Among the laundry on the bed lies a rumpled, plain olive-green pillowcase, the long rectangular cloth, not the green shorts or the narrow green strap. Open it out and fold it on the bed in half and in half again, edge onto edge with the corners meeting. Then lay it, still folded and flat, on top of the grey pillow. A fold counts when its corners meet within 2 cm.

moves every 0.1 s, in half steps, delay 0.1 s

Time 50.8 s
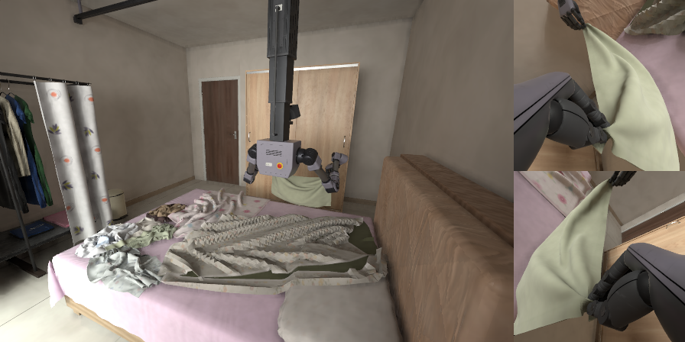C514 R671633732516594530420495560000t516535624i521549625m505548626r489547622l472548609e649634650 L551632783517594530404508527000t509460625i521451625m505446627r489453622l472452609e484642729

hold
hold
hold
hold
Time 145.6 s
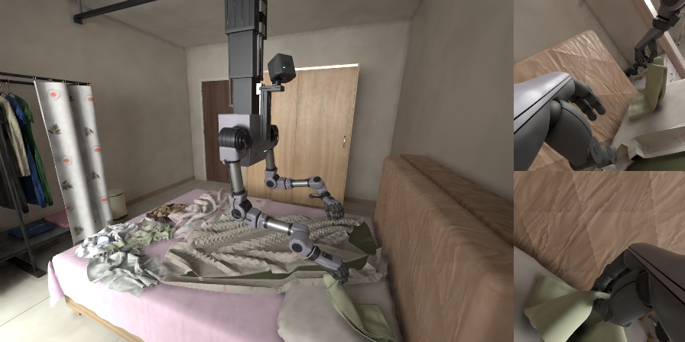C514 R584666440537592487587461470000t509544621i521557625m505562627r489554623l471552609e478612494 L612644534511588454479547585046t514484624i523423625m505423625r487423622l466422610e529610607

R443562519497500493500
R446556518499500494500
R446552518499500494500
R447548516497500493500
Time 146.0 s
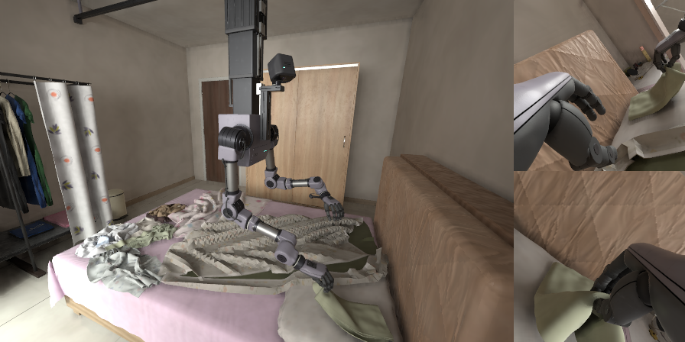C514 R572678444542590486585456471000t509544621i521557625m505562627r489554623l471552609e469611496 L612644534511588454479547585046t514484624i523423625m505423625r487423622l466422610e529610607

R450548516499500494500
R458542514500498496500
R468532510500498496500
R472528511
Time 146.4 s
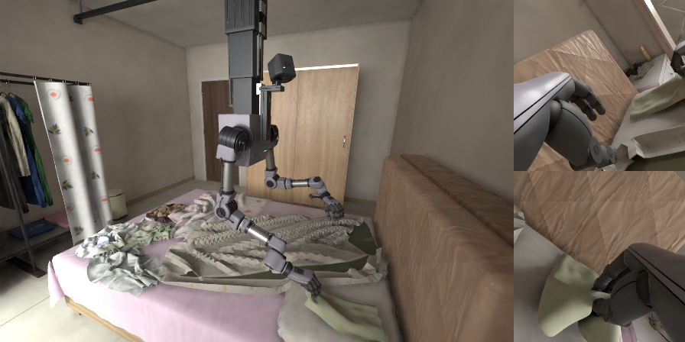C514 R563687447545588485583452471000t509544621i521557625m505562627r489554623l471552609e463611494 L612644534511588454479547585046t514484624i523423625m505423625r487423622l466422610e529610607

R475524510499500497500
R484514507
hold
hold
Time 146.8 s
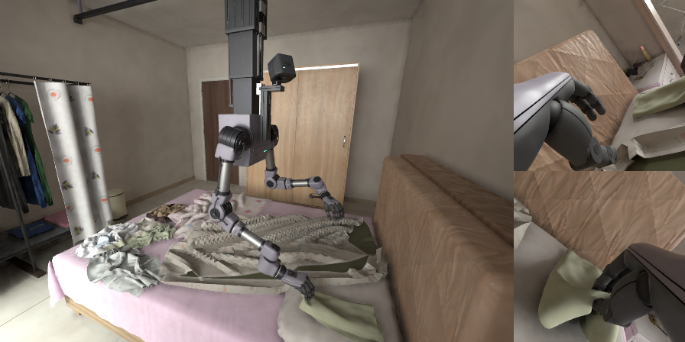C514 R558692448546587483582451472000t509544621i521557625m505562627r489554623l471552609e457610488 L612644534511588454479547585046t514484624i523423625m505423625r487423622l466422610e529610607

hold
R500502500
hold
hold
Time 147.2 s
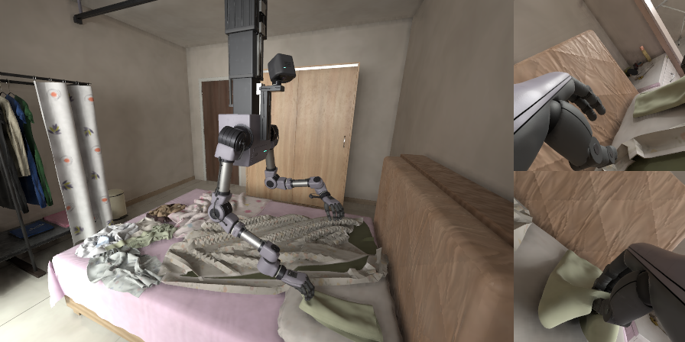C514 R558692448547587484582451472000t509544621i521557625m505562627r489554623l471552609e458610487 L612644534511588454479547585046t514484624i523423625m505423625r487423622l466422610e529610607

hold
hold
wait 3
R496504502502500504500
R493506503502500508500
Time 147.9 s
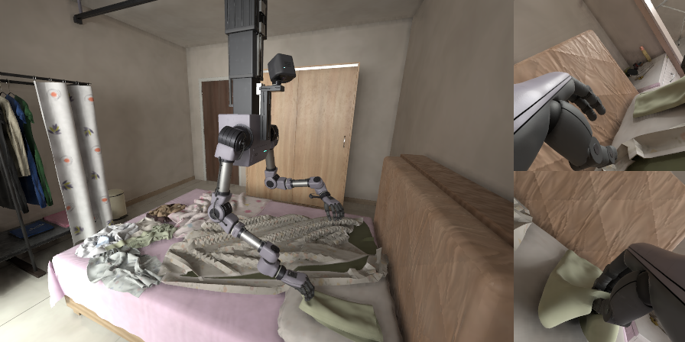C514 R558692448547587484582451472000t509544621i521557625m505562627r489554623l471552609e458610487 L612644534511588454479548585046t514484624i523423625m505423625r487423622l466422610e529610607

R495504504503500511500
R495502504503500511500
R492508502503500514500
R488512504505502518500
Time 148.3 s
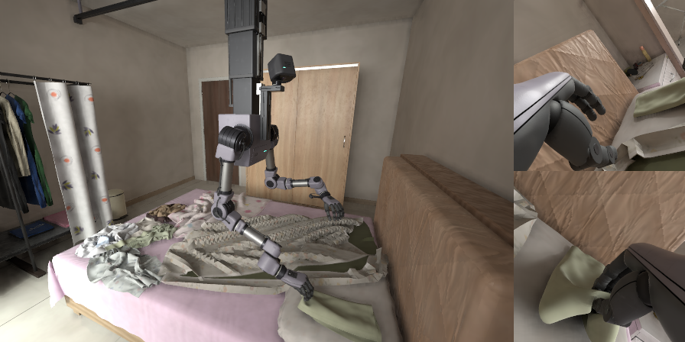C514 R557693449541590487586457471000t509544621i521557625m505562627r489554623l471552609e460611494 L612643535511588454479547585046t514484624i523423625m505423625r487423622l466422610e529610607

R487514506506502520500
R484514507506502520500
R486510503503500514500t508521491i499485494m500487494r500498499l500501500
R493504500501500506500t507507498i500494497m500492496r500502499l499505500
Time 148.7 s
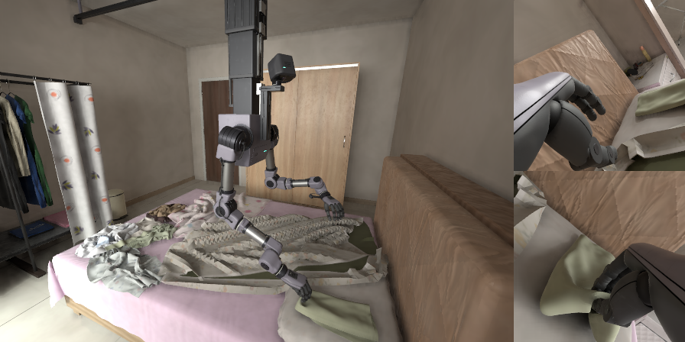C514 R554696450528596491590471469000t509544621i521556625m505562627r489554623l471552609e463611497 L612643534511588454479547585046t514484624i523423625m505423625r487423622l466422610e529610607

Rt506493502i500502499m500498497r499506499l498510500
Rt505490503i500504500m500499498r499506499l498507500
Rt503490502r500505500l499505500
Rt501494501r500502500l500501500
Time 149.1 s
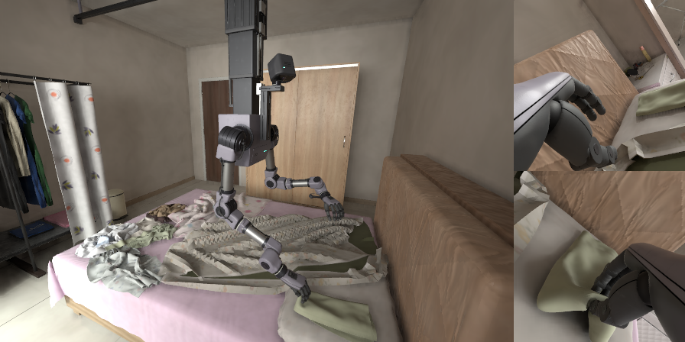C514 R553696450525596491591473469006t515538623i521559625m505559625r488559622l469560609e463611498 L612644534511588454479547585046t514484624i523423625m505423625r487423622l466422610e529610607

Rt500495500i500503500m500504500r500504500l499504500
Rt500496500i500505500m500505500r500505500l499505500
hold
hold
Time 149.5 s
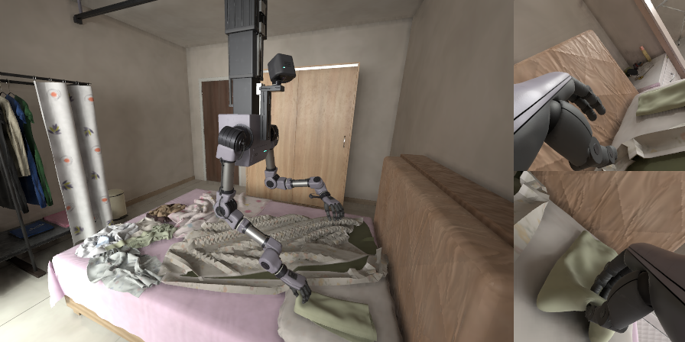C514 R553696450525596491591473469018t515530624i522563625m505563625r488564622l468564609e463611498 L612644534511588454479547585046t514484624i523423625m505423625r487423622l466422610e529610607

Rm500501500
hold
Rt500496500i500503500m500504500r500503500l499504500
Rt500495500i500505500m500505500r500505500l499505500
hold
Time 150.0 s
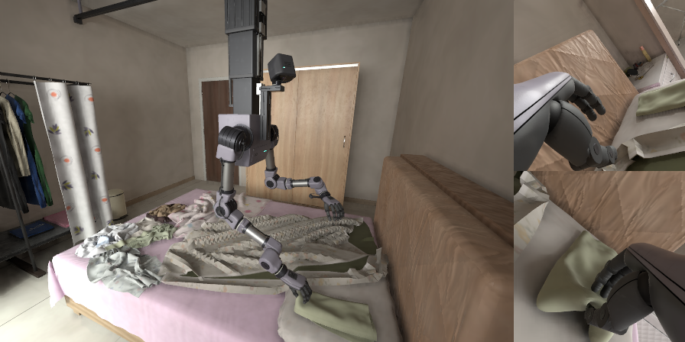C514 R553696450525596491591473469026t515527624i522567625m505567625r487567622l467568609e463611498 L612644534511588454479547585046t514484624i523423625m505423625r487423622l466422610e529610607

hold
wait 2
Rt500496500i500503500m500503500r500503500l499503500
Rt500495500i500505500m500505500r500505500l499505500
Rt500495500
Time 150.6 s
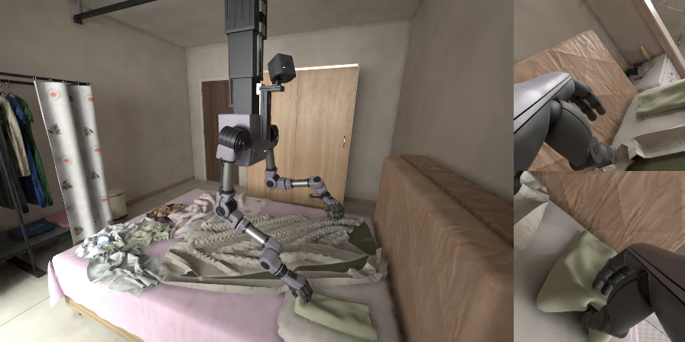C514 R553696450525596491591473469035t515522624i523572625m505572625r487572622l467573609e463611498 L612644534511588454479547585046t514484624i523423625m505423625r487423622l466422610e529610607

hold
Rt500499500
hold
R500488500t500499500i500501500m500501500r500501500l500501500
R498474499501498503500
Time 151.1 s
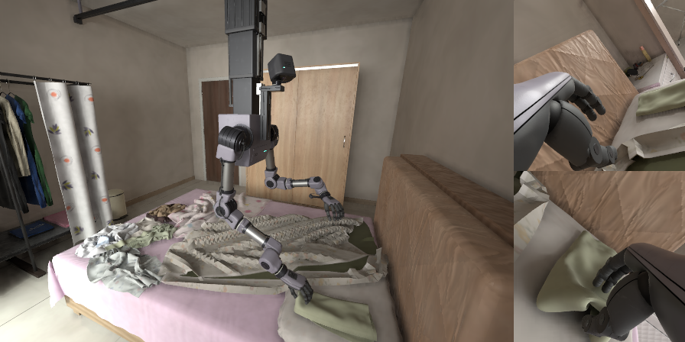C514 R553696450525596491591473469042t515518624i523575625m505575625r487575622l466576609e463611498 L612644534511588454479547585046t514484624i523423625m505423625r487423622l466422610e529610607

R496464500501496506500t500497500i500503500m500503500r500503500l499503500
R497456498503496507500t500499500i500501500m500501500r500501500l500501500
R497452498503498507500t500497500i500503500m500503500r500503500l499503500
R497452498503498507500
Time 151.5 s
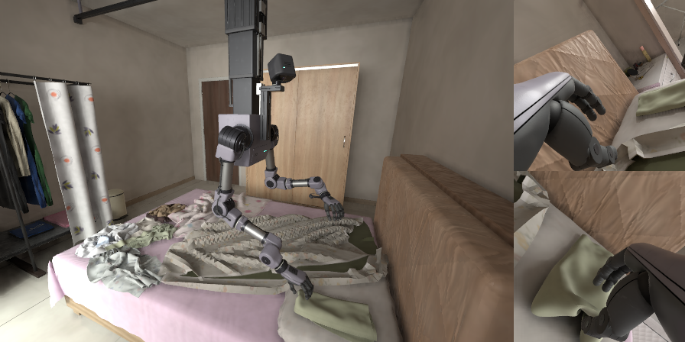C514 R552689450522597493593476470046t515516624i523577625m505577625r486577622l465578609e459610499 L612644534511588454479548585046t514484624i523423625m505423625r487423622l466422610e529610607

R498468499501498506500
hold
hold
hold
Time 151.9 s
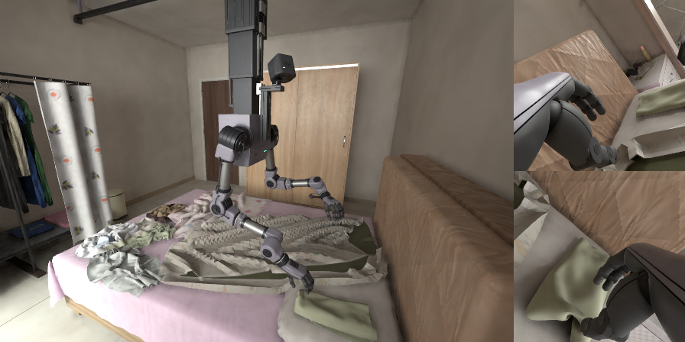C514 R551682450519598494594480471050t515514624i523579625m505579625r486579622l465580609e457609500 L612644534511588454479548585046t514484624i523423625m505423625r487423622l466422610e529610607

hold
R497490479499496497500 L503492499
R492478452500494496500 L504484500500498500500
R488468429499492494500 L506478499502496501500
R486464413500490493500 L507474500502496501500
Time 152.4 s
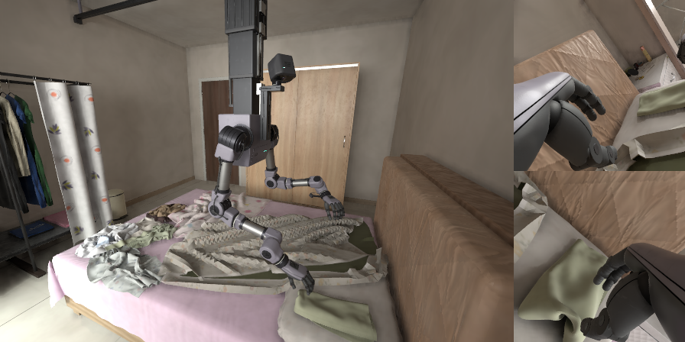C514 R551680445521598494594479474050t515514624i523579625m505579625r486579622l465580609e455610495 L612642535512588454478547585046t514484624i523423625m505423625r487423622l466422610e529610607

R487458409500488493500 L511470502502496501500
R489456408500488493500 L511468502502496501500
R489452405498488492500 L511468502503496499500
R487452404498488492500 L512468500503494499500
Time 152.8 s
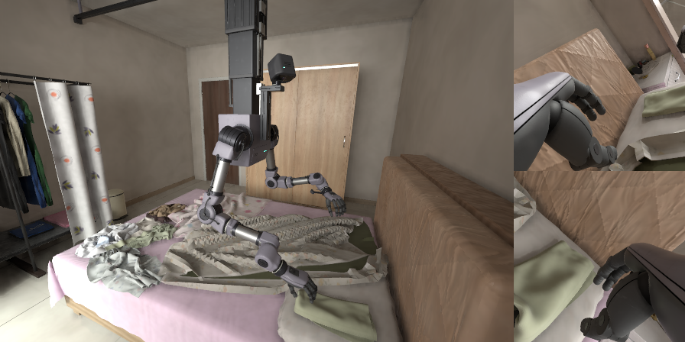C514 R548670424527596496595473483050t515514624i523579625m505580625r486580622l465580609e446604467 L614635535512589456475546585046t514484624i523423625m505423625r487423622l466422610e530609608

R485452403498488492500 L510468499
R485454403500490493500 L510468499502496501500
R487456404500490493500 L511468502502496501500
R488460407500488493500 L512470500502496501500
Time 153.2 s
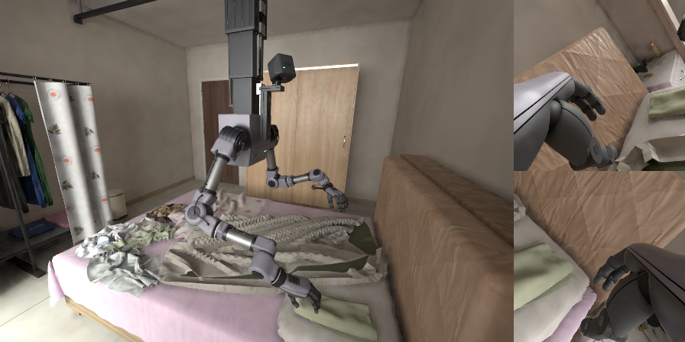C514 R545661406532595497594468490050t515514624i523579625m505580625r486580622l465580609e443596449 L616629535514589457472545585046t514484624i523423625m505423625r487423622l466422610e532609607

R487458409500488493500 L512470500500496500500
R488458410500490493500 L512472500500494500500
R491462421500490493500 L509476501
R493468439502492494500 L506480502502498501500
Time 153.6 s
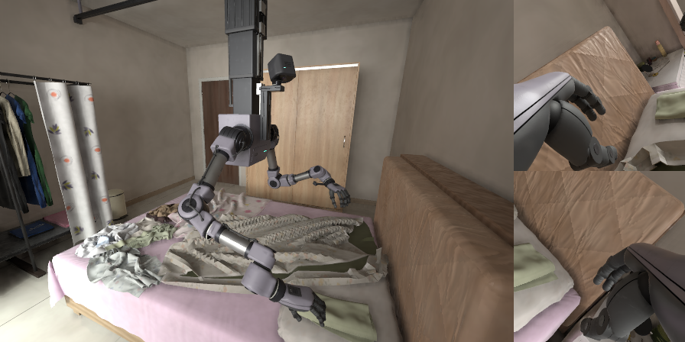C514 R543652386537593499593463498050t515514624i523579625m505580625r486580622l465580609e445583431 L619622535515590458469544584046t514484624i523423625m505423625r487423622l466422610e534609607

R497480467 L503488502
R499494490 L502496501
R499502502500500500500
hold
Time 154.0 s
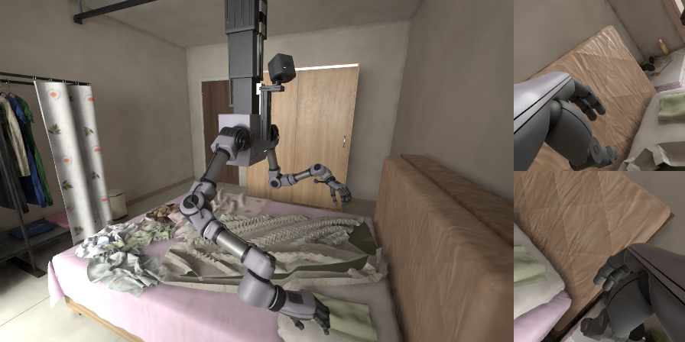C514 R542648377539592501592461501050t515514624i523579625m505580625r486580622l465580609e448579425 L620619535515590459468543584046t514484624i523423625m505423625r487423622l466422610e535609606

hold
B500499501
B500494509
B501483524
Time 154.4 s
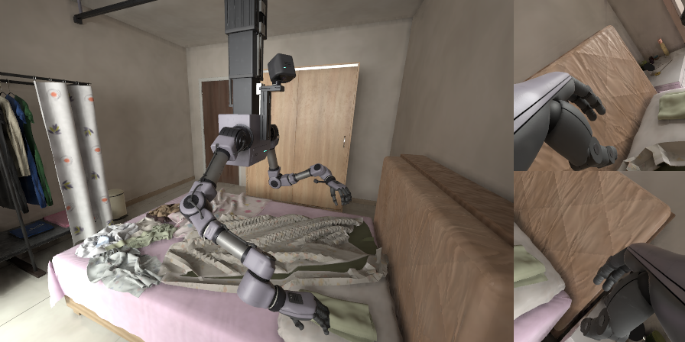C514 R542648378540592501592460502050t515514624i523579625m505580625r486580622l465580609e448579425 L620620536515590459468543584046t514484624i523423625m505423625r487423622l466422610e535609606

R500498496 B503471541
B504460555
B505454563
B505452567
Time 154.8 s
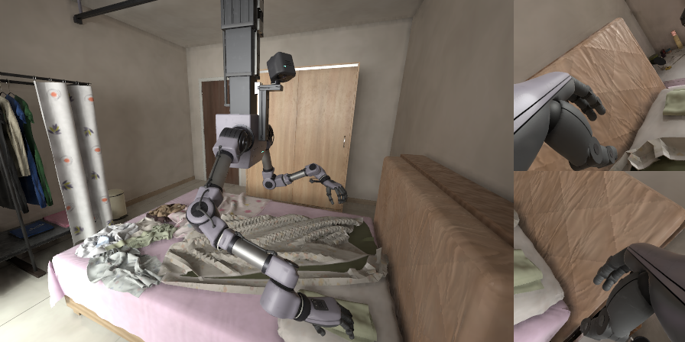C514 R560648373539592506591460514050t515514624i523579625m505580625r486580622l465580609e458579411 L616620540520590461457544579046t514484624i523423625m505423625r487423622l466422610e525609601

B505453566
B505458559
B504466548
B502476534
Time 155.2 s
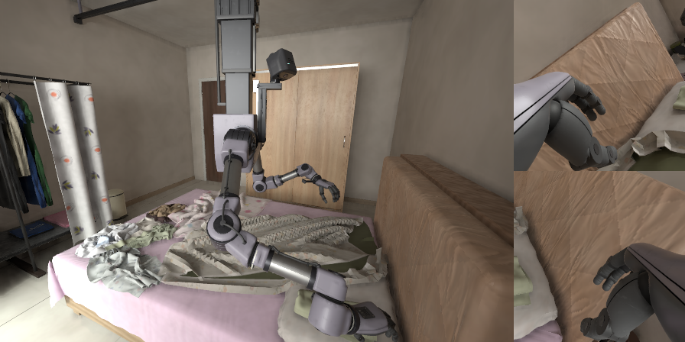C514 R587648371537592514586461532050t515514624i523579625m505580625r486580622l465580609e483579385 L608620545528590466442544569046t514484624i523423625m505423625r487423622l466422610e505609585

B501488517
hold
hold
hold
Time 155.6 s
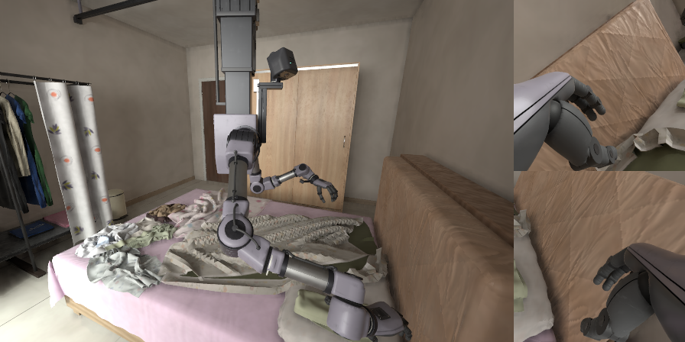C514 R591648371536592515585461535050t515514624i523579625m505580625r486580622l465580609e487579382 L607620547529590467440543567046t514484624i523423625m505423625r487423622l466422610e502609582

hold
hold
hold
hold
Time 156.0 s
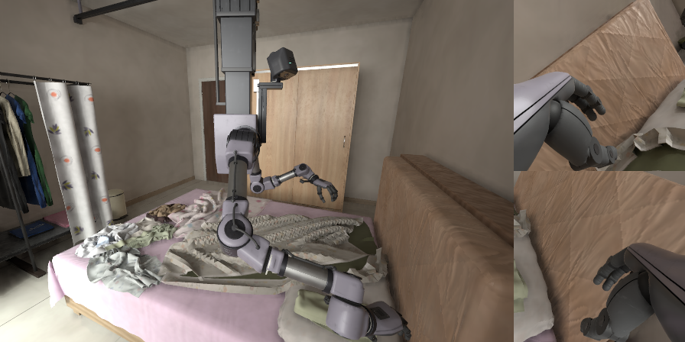C514 R591648371537592515585460534050t515514624i523579625m505580625r486580622l465580609e487579382 L607620547529590467440543567046t514484624i523423625m505423625r487423622l466422610e503609582

R500504500 L500504500
R500514500e500514500 L500514500e500514500
R500526500e499526498 L500526500e500528500
R500536500e499538498 L500536500e500540500
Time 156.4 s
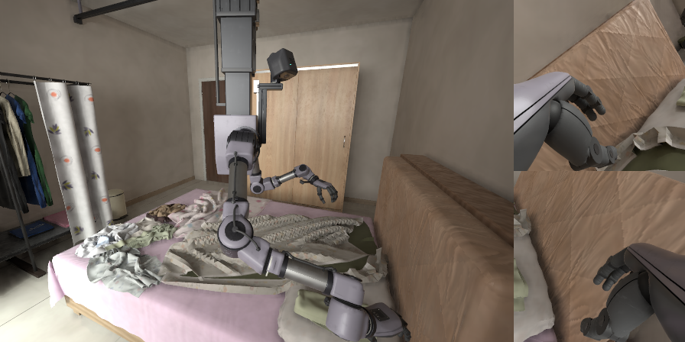C514 R591650371537592515585460534050t515514624i523579625m505580625r486580622l465580609e487580382 L607622547529590467440543567046t514484624i523423625m505423625r487423622l466422610e502610582

R500544500e501544502 L500544500e500542500
R500554500e505550506 L500556500e496544498
R500550500e504546505 L500550500e497542500
R500542500e501542502 L500542500e500540500
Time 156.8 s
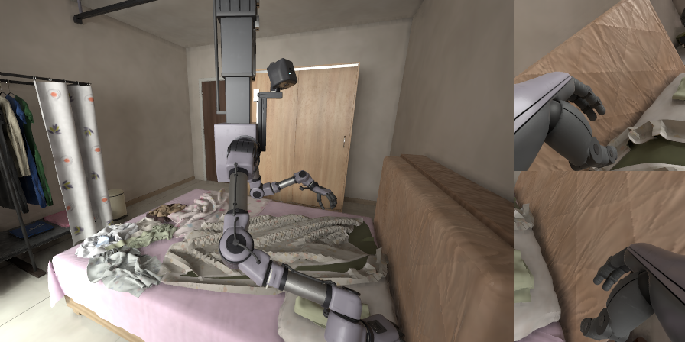C514 R591660371537592515585460534050t515514624i523579625m505580625r486580622l465580609e487590383 L607632547528590467440543567046t514484624i523423625m505423625r487423622l466422610e502619582

R500540500e500542500 L500540500e500542500
R500542500e500542500 L500540500e500542500
R500540500e499540498 L500538500e500542500
R500540500e499540498 L500540500e500542500
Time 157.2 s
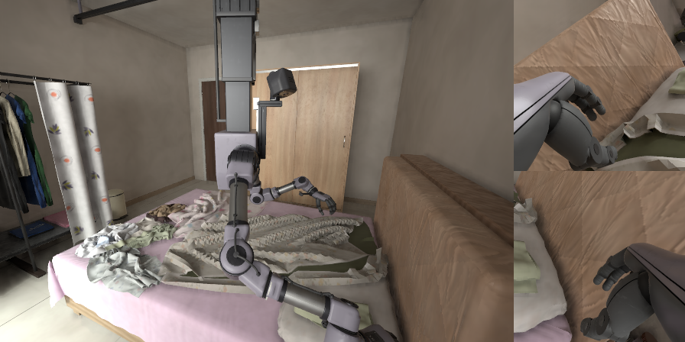C514 R591670371537592515585460534050t515514624i523579625m505580625r486580622l465580609e487599383 L607641547528590467440543567046t514484624i523423625m505423625r487423622l466422610e502627582

R500540500e499540498 L500542500e500542500
R500540500e500540500 L500540500e500540500
R500540500e500540500 L500540500e500540500
R500542500e500542500 L500540500e500540500
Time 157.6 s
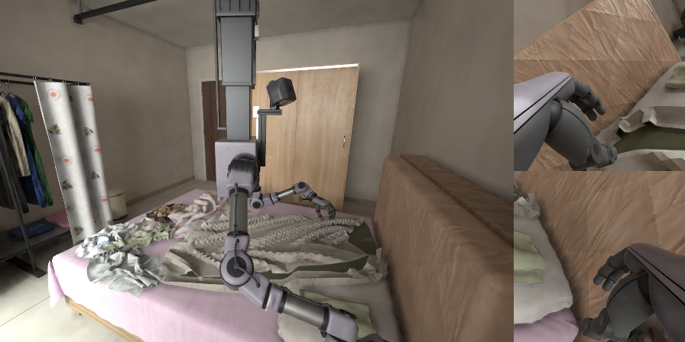C514 R591678371537592515585460534050t515514624i523579625m505580625r486580622l465580609e487608383 L607650547529590467440543567046t514484624i523423625m505423625r487423622l466422610e502636582

R500540500e500540500 L500540500e500542500
R500540500e500540500 L500540500e500542500
R500540500e500540500 L500540500e500540500
R500536500e499538498 L500536500e501540502
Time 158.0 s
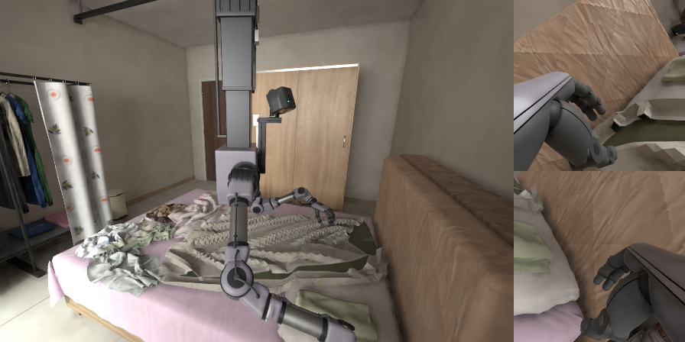C514 R591687371537592515585460534050t515514624i523579625m505580625r486580622l465580609e487617383 L607659547529590467440543567046t514484624i523423625m505423625r487423622l466422610e502645582

R500526500e494530492 L500526500e504538502
Re495516494 L500512500e504524502
L500504500
hold
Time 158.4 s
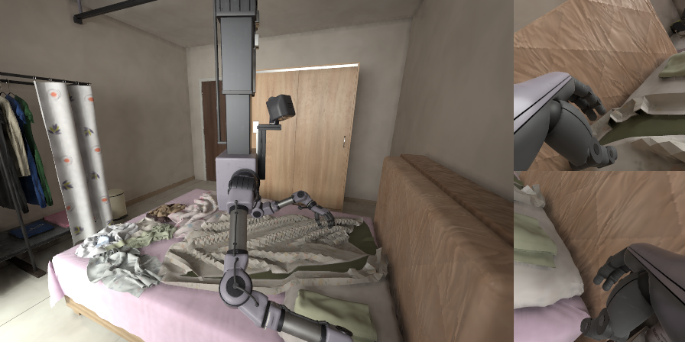C514 R591691371537592515585461535050t515514624i523579625m505580625r486580622l465580609e486623382 L607663547529590467440543567046t514484624i523423625m505423625r487423622l466422610e503653582

R500504500
hold
hold
R496506505502500493500
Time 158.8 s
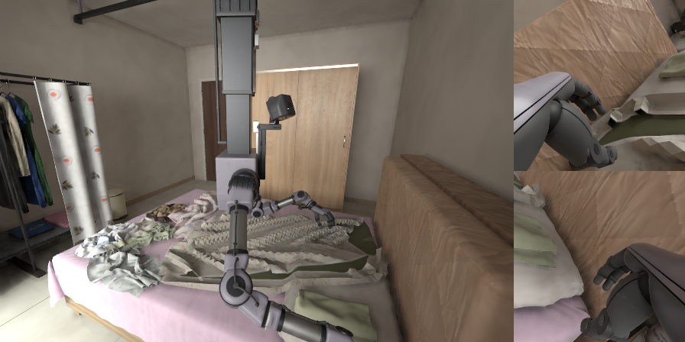C514 R591692371537592515585460534050t515514624i523579625m505580625r486580622l465580609e486623382 L607663547529590467440543567046t514484624i523423625m505423625r487423622l466422610e503653582

R488516511506500485500
R482524513508500481500
R482526513509500478500
R484524515509500478500
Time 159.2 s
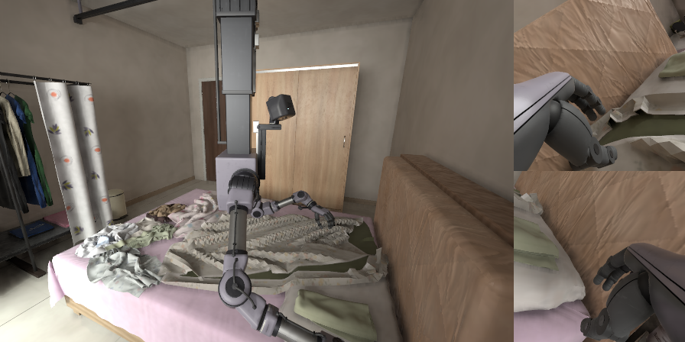C514 R589695374546587519580450532050t515514624i523579625m505580625r486580622l465580609e486624383 L607663547529590467440543567046t514484624i523423625m505423625r487423622l466422610e502653582

R486524515509500478500
R486526515510500477500
R485526516510498477500
R484528515509498478500
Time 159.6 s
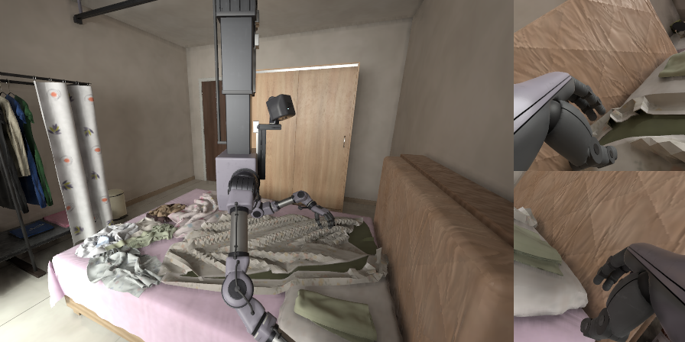C514 R586700377560576525571435528050t515514624i523579625m505580625r486580622l465580609e487628387 L607663547529590467440543567046t514484624i523423625m505423625r487423622l466422610e502653582

R485526514507500480500
R490520510505500484500
R496510505504500492500
hold
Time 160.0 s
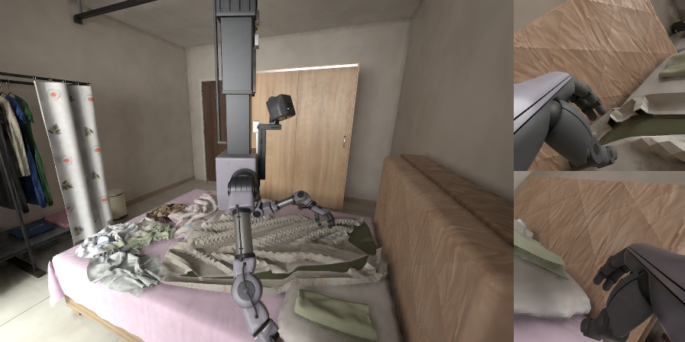C514 R584704380570566528561425525050t515514624i523579625m505580625r486580622l465580609e494633392 L607663547529590467440543567046t514484624i523423625m505423625r487423622l466422610e502653582

hold
hold
hold
R493480510494494509500t500502500i500498500m500498500r500498500l500498500
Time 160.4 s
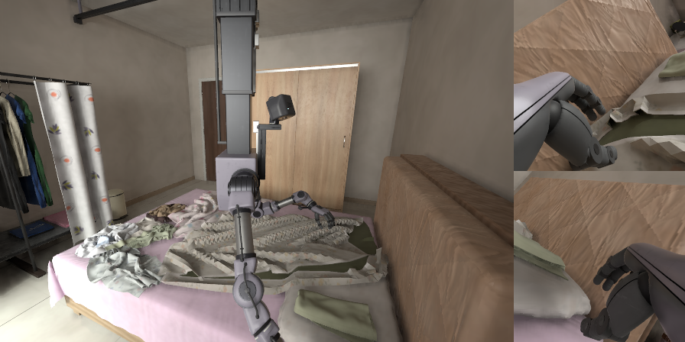C514 R584704380570566529561425525050t515514624i523579625m505580625r486580622l465580609e495634392 L607663547529590467440543567046t514484624i523423625m505423625r487423622l466422610e502653582

R486458521490490517500t500506500m500499500r500495500l501495500
R476446525487486522500t500502500i500499500m500499500r500499500l500499500
R474438529486484525500t500503500i500497500m500496500r500497500l500498500
R478438534487482527500t500504500i500495500m500495500r500495500l501496500
